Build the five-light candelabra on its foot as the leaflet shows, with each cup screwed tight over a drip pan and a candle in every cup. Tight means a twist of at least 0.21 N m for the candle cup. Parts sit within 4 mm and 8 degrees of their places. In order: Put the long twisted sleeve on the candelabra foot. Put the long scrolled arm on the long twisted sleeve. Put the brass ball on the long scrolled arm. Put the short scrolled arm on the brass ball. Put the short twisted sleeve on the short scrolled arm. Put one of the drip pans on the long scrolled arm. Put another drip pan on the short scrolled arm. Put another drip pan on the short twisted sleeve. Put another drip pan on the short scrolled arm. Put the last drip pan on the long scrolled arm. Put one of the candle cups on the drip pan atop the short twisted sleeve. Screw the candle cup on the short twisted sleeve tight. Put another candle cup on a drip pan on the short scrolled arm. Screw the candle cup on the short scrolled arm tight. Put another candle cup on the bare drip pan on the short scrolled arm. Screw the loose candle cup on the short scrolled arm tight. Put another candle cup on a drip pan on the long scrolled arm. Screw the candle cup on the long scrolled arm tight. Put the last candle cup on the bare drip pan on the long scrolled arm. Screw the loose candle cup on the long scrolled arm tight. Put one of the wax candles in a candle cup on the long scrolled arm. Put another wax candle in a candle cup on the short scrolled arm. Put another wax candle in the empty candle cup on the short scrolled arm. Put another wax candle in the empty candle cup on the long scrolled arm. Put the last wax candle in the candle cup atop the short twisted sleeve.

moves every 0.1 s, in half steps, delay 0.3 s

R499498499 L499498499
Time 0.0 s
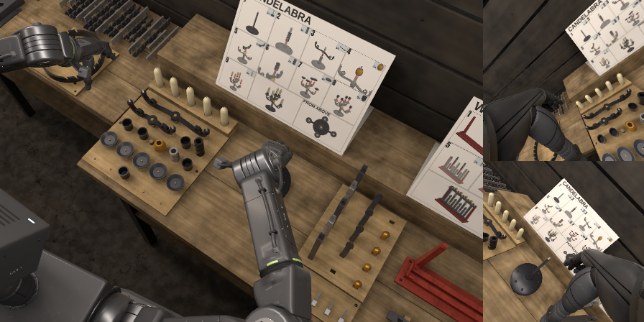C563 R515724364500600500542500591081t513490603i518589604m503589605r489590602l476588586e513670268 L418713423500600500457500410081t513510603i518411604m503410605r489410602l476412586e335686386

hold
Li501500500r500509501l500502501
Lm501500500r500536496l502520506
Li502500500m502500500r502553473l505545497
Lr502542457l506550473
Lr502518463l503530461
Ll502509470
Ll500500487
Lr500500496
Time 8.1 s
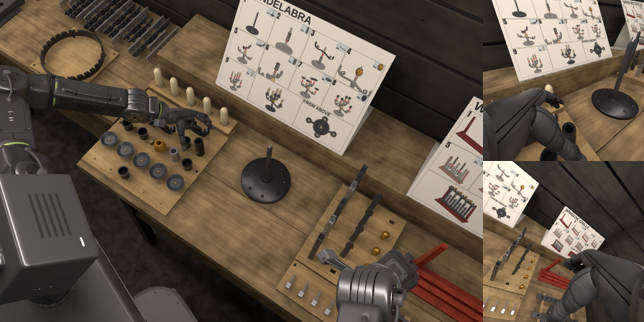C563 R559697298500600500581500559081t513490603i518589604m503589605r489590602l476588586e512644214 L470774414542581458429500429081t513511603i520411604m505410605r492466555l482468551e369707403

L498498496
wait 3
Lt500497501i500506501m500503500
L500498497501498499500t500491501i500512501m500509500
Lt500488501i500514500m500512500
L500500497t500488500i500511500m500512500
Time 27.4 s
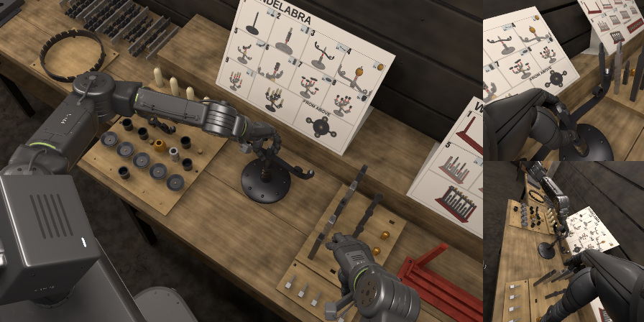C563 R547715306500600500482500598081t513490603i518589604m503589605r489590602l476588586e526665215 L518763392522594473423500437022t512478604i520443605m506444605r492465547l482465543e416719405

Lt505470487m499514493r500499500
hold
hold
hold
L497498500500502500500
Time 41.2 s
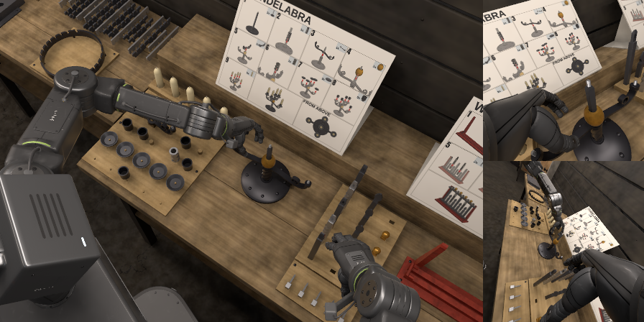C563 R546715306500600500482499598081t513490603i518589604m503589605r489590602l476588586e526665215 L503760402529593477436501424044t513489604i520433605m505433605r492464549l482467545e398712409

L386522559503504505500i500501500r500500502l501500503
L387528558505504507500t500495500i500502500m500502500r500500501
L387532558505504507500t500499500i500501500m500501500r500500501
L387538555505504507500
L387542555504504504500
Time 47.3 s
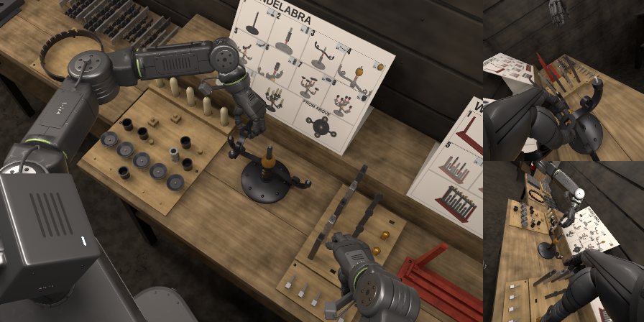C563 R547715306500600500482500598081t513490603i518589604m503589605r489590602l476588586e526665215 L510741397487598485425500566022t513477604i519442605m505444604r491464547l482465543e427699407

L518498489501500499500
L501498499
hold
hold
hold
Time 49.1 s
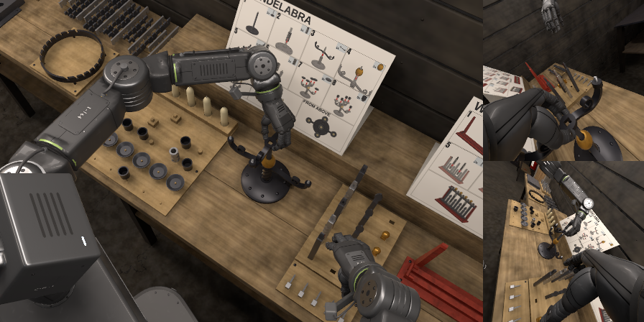C563 R547715306500600500482500598081t513490603i518589604m503589605r489590602l476588586e526665214 L519743392485597484432502573022t513477604i519442605m505444604r491464547l482465543e440697401

L497510500e507508495
L499512499e510504495
L499512499
L496512499
L496510499
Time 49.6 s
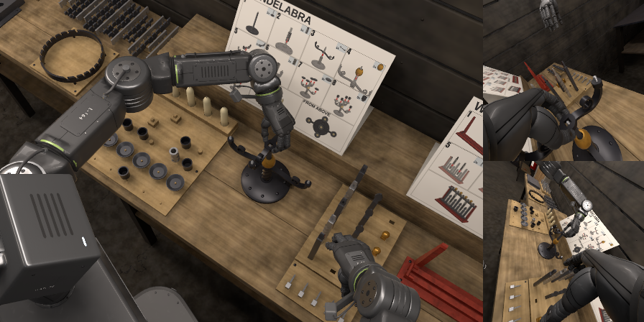C563 R547715306500600500482500598081t513490603i518589604m503589605r489590602l476588586e526665214 L519746392485597484432501573022t512477604i519442605m504444605r491464547l482465543e440698401

L496508499
hold
hold
hold
L497520500500498500500
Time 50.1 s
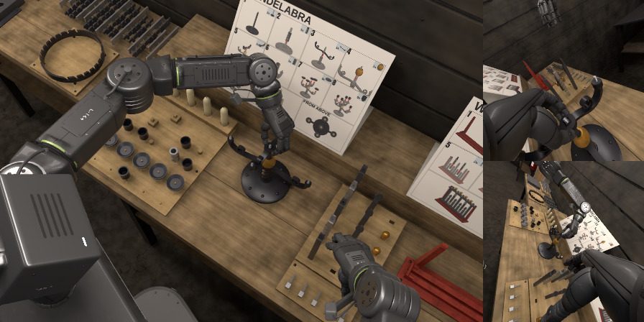C563 R547715306500600500482500598081t513490603i518589604m503589605r489590602l476588586e526665214 L519748392484597484432501573022t512477604i519442605m504444605r491464547l482465543e440699401

L497542500500494500500
L497558500500492500500
L496558499500492500500
L496540499
hold
hold
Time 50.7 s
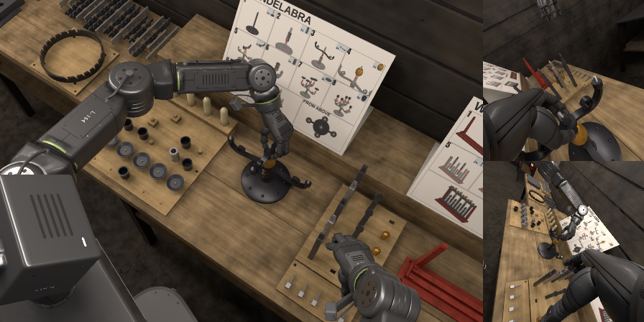C563 R547715306500600500482500598081t513490603i518589604m503589605r489590602l476588586e526665214 L519757392485597483429501571022t512477604i519442605m504444605r491464547l482465543e440703400

hold
L497500500t502478492i498514496m500508497
L497500500500498500500t501492498i499505499m500503499
Lt500501500i500499500m500499500
L499496501500498500500t500501500i500499500m500499500
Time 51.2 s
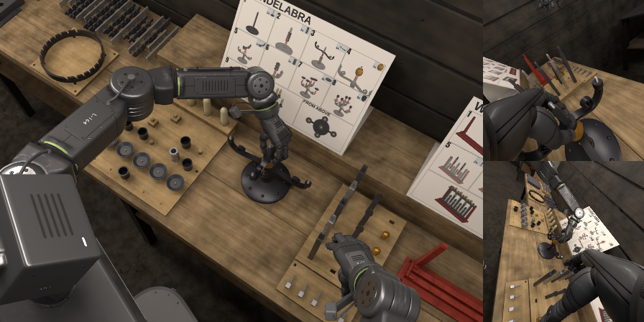C563 R547715306500600500482500598081t513490603i518589604m503589605r489590602l476588586e526665214 L519760392485597483429501570022t512477604i519442605m504444605r491464547l482465543e440705400

L508484512500496500500t500501500i500498500m500498500
L517468526501490499500t500502500i500498500m500498500
L518450540505478497500t500506500i500495500m500494500r500501501l500500501
L510440549508466497500t500504500i500497500m501496500r500500503
L479446554511458497500t500507500i500493500m501493500r500501505l500502504e441456536
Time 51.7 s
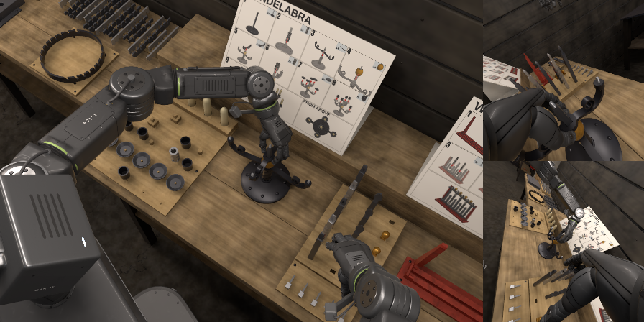C563 R547715306500600500482500598081t513490603i518589604m503589605r489590602l476588586e526665214 L521758394486597482426501568027t512480604i519439605m504441605r491464547l482465543e441704399

L448460550513456498500t500503500i500498500m501497500r500501503l500501503
L422480540511454497500t500504500i500497500m500496500r500502504l501501504
L410494527510454498500i500499500l501501503
L405506517510454498500m500498500
L404512511510456498500t501502500r500500502
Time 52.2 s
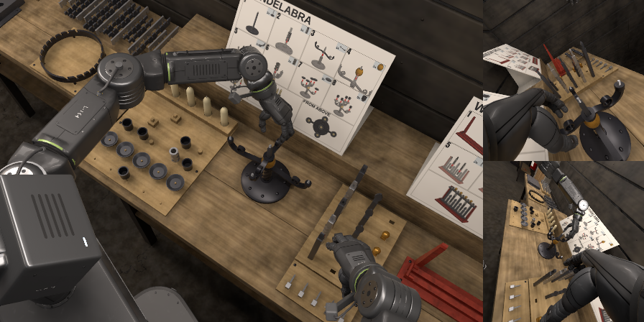C563 R547715306499600500482499598081t513490603i518589604m503589605r489590602l476588586e526665214 L516748405492599488410498543041t512487604i519433606m505434605r491466552l482466547e427696407

L406520507510456498500l500500501
L407524503510456498500m500499500
L406528500510456498500
L408528498508458497500
L403534497507464498500e411506488
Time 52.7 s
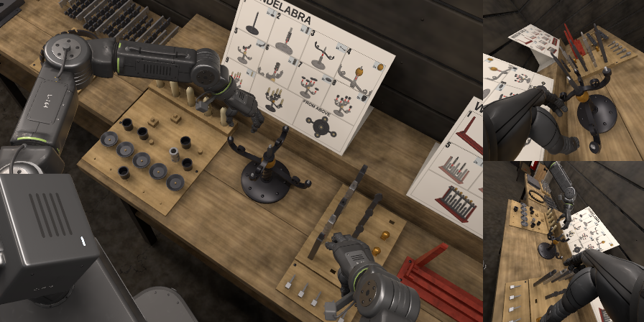C563 R546715306499600500482499598081t513490603i518589604m503589605r489590602l476588586e526665215 L498751408497600494401498513045t513490604i520432606m505432605r491466555l482467549e401692412

L397540499507472498500e410510481
L389550498504482498500e405514475
L385560497e405516469
L386572495
L395580495
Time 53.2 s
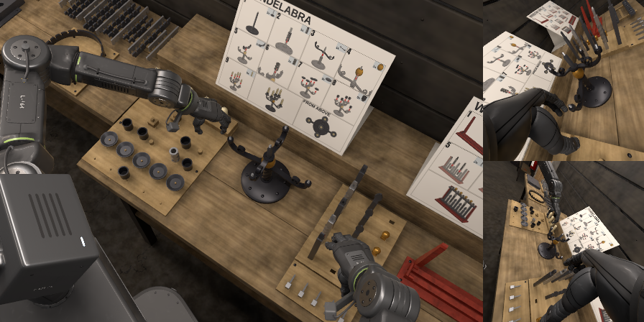C563 R546715306499600500482500598081t513490603i518589604m503589605r489590602l476588586e526665215 L477758409501600500401501485046t513490604i520432606m505431605r491466555l482467550e379693409

L420580496
L447572496
L474548496
hold
L497506497
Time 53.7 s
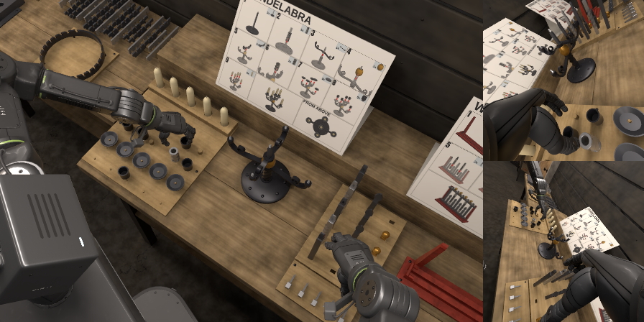C563 R546715306500600500482500598081t513490603i518589604m503589605r489590602l476588586e526665215 L455775408501600500402501483046t513490604i520432606m505431605r491466555l482467550e366696403

hold
hold
L499510499
L500520500
L500528500
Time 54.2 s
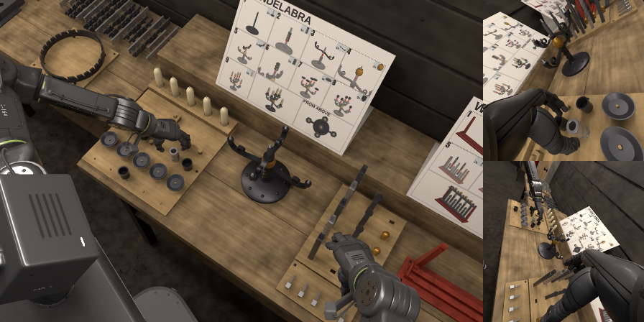C563 R546715306500600500482500598081t513490603i518589604m503589605r489590602l476588586e526665215 L453779408501600500402501483046t513490604i520432606m505431605r491466555l482467550e366697403

L500528500t500497500i500503500m500503500
L499518499501502501500t500491500i500508500m500508500
L499508499t500488500i500512500m500512500
L500500497500502500500t500489500i500512500m500512500
L500498497500502500500t500495500i500506500m500505500
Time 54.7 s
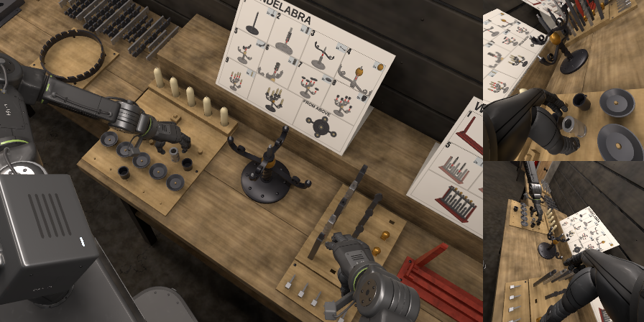C563 R546715306500600500482500598081t513490603i518589604m503589605r489590602l476588586e526665215 L453784408500600500401500483039t513487604i520435606m505435605r491466555l482467550e368698404

Lt500497500i500504499m500504500
L499498499500502500500t500496499i500505499m500502499
Lt501484495i499509497m500507497r500500498l500499498
Lt503474490i498514495m500511495l501500498
Lt503474490i498514495m499511495r500500497l501500498
